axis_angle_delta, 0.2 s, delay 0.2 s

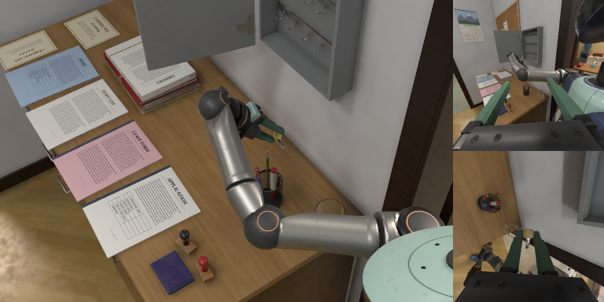R 374 -501 1160, -51 -42 -75, -67 -35 65, 22. L 270 111 1347, 12 -99 -7, -99 -13 5, 80. Camera 221 444 2206, 18 -63 -75, -97 -22 -6

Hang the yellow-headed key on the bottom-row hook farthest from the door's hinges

right position: -1.2 -2.6 4.7; rotation: -0.71 -0.23 -0.67 27.0; gripper: 1.8
left position: 0.0 0.0 0.0
